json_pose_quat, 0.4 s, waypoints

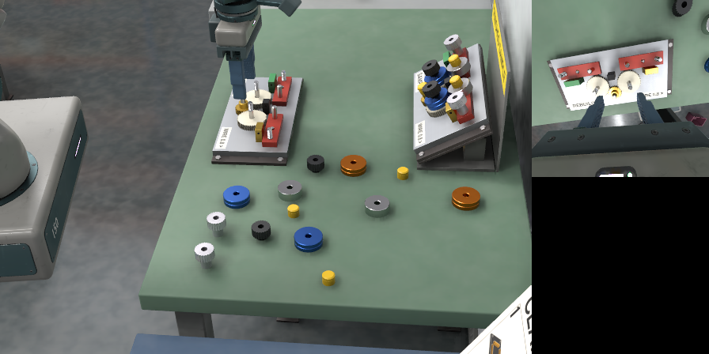R 439 223 83, 0 0 -100, -23 -97 0, 54. Base. Camera 502 -984 790, -3 80 -60, 100 -2 -7
{"arm": {"position": [0.439, 0.223, 0.083], "rotation": [0.001, -0.993, 0.114, 0.001], "gripper": 0.054}, "base": [0.000, 0.000, 0.000]}

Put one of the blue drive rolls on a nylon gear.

{"arm": {"position": [0.467, 0.119, 0.090], "rotation": [0.001, -0.996, 0.094, 0.000]}}
